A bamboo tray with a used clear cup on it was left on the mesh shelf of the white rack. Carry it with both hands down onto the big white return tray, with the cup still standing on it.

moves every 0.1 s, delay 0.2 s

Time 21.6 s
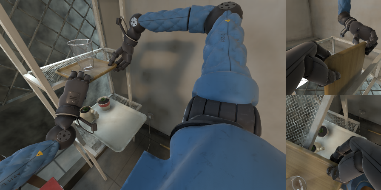C539 R466562376427549453518581556002t519538622i525560625m506554624r487551621e565513344 L445562341467511594459588476001t519461624i525439624m506448623r487448620e413572221

R534499472e529490477 L533499474e501509496
R532511472501499497500e525490478 L527511475500503501500e503517492
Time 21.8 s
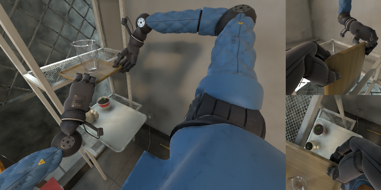C539 R473562371427549453518581556002t519538622i525560625m506554624r487551621e573513341 L452562336467510594459588476001t519461624i525439624m506448623r487448620e413576220

R527526473501499495500e517492483 L519526478500505501500e506530484
R516539477501498493500t497516494m500491495e504496494 L506539484500506500500e504529482
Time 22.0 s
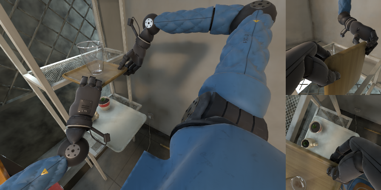C539 R480564365427550453519581556002t519538622i525560625m506554624r487551621e579511335 L458564331468510594458588476001t519461623i525439624m506447624r487447620e413579218

R506546482502498492500r500496498e492500506 L494547491500506500500e500519483
R498548487502498492500e484504514 L485550497500507501500e498511488
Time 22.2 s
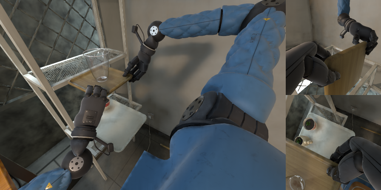C539 R484572361430553452522580556003t519538622i525560625m506554625r487552621e580510334 L460572327472510596457588478001t519461623i525439624m506447624r487447620e414586214

R494547489501498493500t495517493e480509519 L482548500500507501500e499505493
R491546492501498493500e477516523 L480547502499506500500e500501500
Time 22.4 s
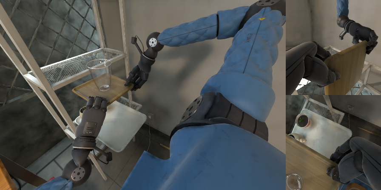C539 R483583358433556452526578556003t519537622i525560625m506554625r487552621e578511336 L458583327477510597456588481001t519461623i525439624m506447624r487447620e414589211

R488543495502498493500e475522525 L478544504499506500500e503498506
R486540497502498494500e476526524 L477540506500505501500t496475489m500503499e506498510
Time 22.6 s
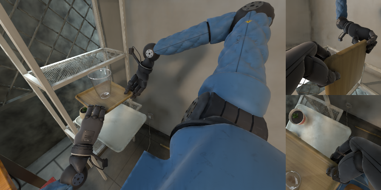C539 R482593357436559451528578556004t519537622i525560625m506554625r487552621e573514341 L454594327482510598456588483001t519461623i525439624m506447624r487447620e414590210

R486536497501498494500e477527521 L478536507500504501500e511502511
R488532497501499495500e480527517 L481531507499504501500e515509509
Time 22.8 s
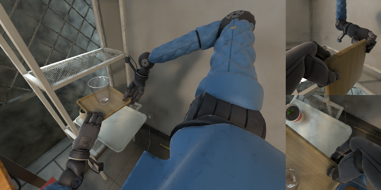C539 R478603356439562450531576557004t519536622i525559625m506554625r487553622e569520346 L449603328486510599455588485002t518462623i525439624m506447624r487447620e415589212

R490527498502499495500 L484526506499503501500e517512507
R492521498502499496500 L487521504500502501500e517511508
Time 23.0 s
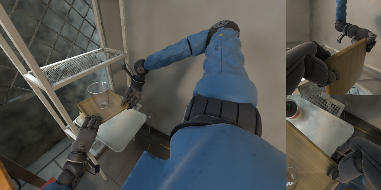C539 R476610356441563450533576556004t519536622i525559625m506555625r487554622e565527349 L445611329489510599454588486002t518462624i525439624m506448624r487448620e418591213

R493517498501499496500 L488517503500502501500e517508509
R495513498t494519493i499484494m500490494r501492496 L491512503e514506508
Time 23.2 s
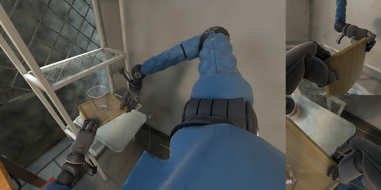C539 R474615356442564450534575556005t519536623i525559625m506555625r487554622e560528352 L442616330491510599454588487002t518462624i525439624m506448624r487448620e422594214

R497509498 L494508503499501500500e511504507
R499504498 L497503502
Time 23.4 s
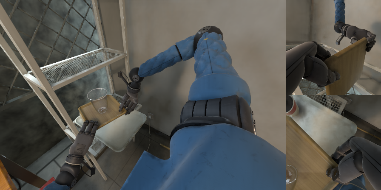C539 R472619356443565449535575556005t518536623i525559625m506555625r487554622e556527353 L440620331493510599454588488002t518462624i525439624m506448624r487448620e425596216

R500500498 Lt495474489i499513496
hold
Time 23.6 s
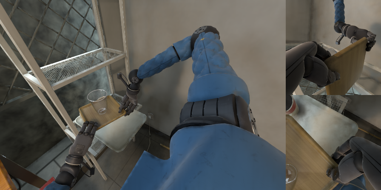C539 R472620356443565449535575556005t517535623i525559625m506555625r487554622e555528353 L440621331494510599454588488002t518462624i525439624m506448624r487448620e426596216

hold
hold
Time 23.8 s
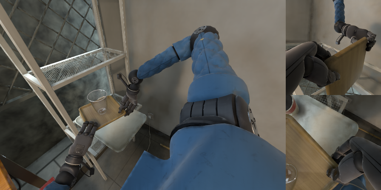C539 R472620356443565449535575556005t517535623i525559625m506555625r487554622e555527353 L440621331494510599454588488002t517462624i525439624m506447624r487448620e426596216

R501501498 L499500500
R501506499502499497500e494506502 L499505500e499505503
R501512499e495514502 L500511500e496512503
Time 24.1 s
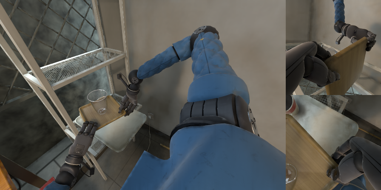C539 R472620356443565449535575556005t517535623i525559624m506555625r487554622e555528353 L440621331494510599454588488002t517462624i525439624m506447624r487447620e426596216

R501518498e496519502 L499517500e494517503
R500522499e494520503 L499521501e496519504
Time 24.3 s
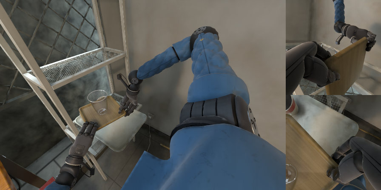C539 R472621356443565450536574556005t517535623i525559624m506555625r487554622e555527353 L440621331494510599454588488002t517462624i525439625m506447624r487447620e427595217

R501526499e493523504 L499525500e499522505
R501523498e494522503 L499522500e497521504
